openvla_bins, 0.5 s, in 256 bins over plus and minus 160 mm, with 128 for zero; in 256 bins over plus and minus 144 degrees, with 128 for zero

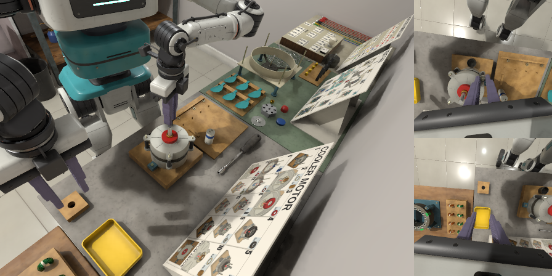R -268 107 458, -13 63 76, 69 -50 53, 39. L -115 -62 729, -13 63 76, 39 -67 63, 16. Base. Camera 654, 13 -63 -76

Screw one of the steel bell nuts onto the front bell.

128 128 128 128 128 128 79 128 128 128 130 117 115 0 128 128 128
